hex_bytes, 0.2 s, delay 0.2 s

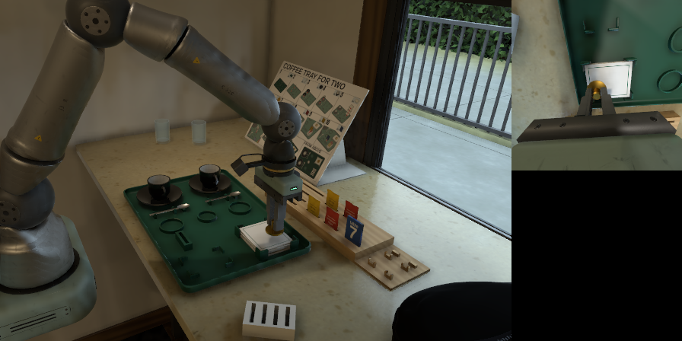R 58 495 787, 0 100 0, -51 1 86, 15. Base. Camera 566, 1 43 90, 100 -3 0

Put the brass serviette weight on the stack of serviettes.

80E826848800800800E8B800800800
